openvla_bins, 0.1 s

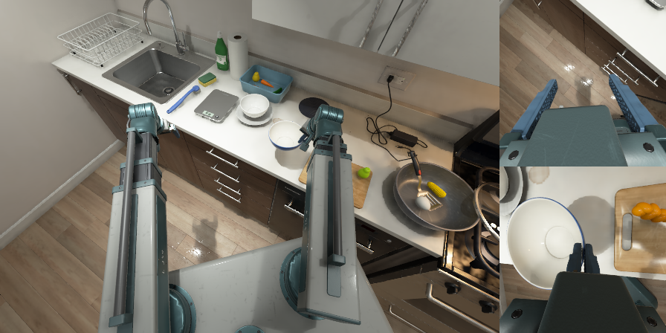R 209 -99 867, -9 19 98, 76 65 -6, 4. L -336 -117 874, -10 15 98, 97 -20 13, 80. Camera 822, 0 -55 -83

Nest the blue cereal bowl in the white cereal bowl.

128 126 129 128 128 128 1 128 128 128 128 128 128 255
